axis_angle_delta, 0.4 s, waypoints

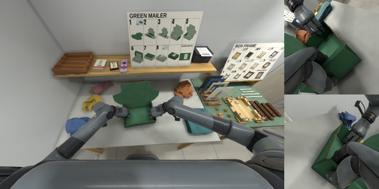R 419 -93 49, 18 3 -98, -14 99 0, 3, tips 16 39 121, 25 58 123, 6 59 122, -14 60 120. L 425 138 34, 20 4 -98, -16 99 1, 9, tips 16 -38 121, 25 -63 124, 6 -64 123, -14 -63 121. Base. Head 0 53. Camera 121 1 715, 60 0 -80, 0 -100 0

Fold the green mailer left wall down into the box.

right position: 0.1 -0.1 -1.0; rotation: -0.50 0.85 -0.15 0.5; gripper: 0.0; thumb: 0.5 2.8 -1.3; index: -0.1 -1.6 -0.7; middle: 0.0 -0.6 -0.2; ring: 0.0 -0.4 -0.1
left position: 0.2 -0.2 0.2; rotation: -0.99 -0.14 0.04 0.2; gripper: 0.0; thumb: 0.5 -2.6 -1.3; index: -0.1 1.6 -0.6; middle: 0.0 0.7 -0.3; ring: 0.0 0.4 -0.1
base: 0.0 0.0 0.0
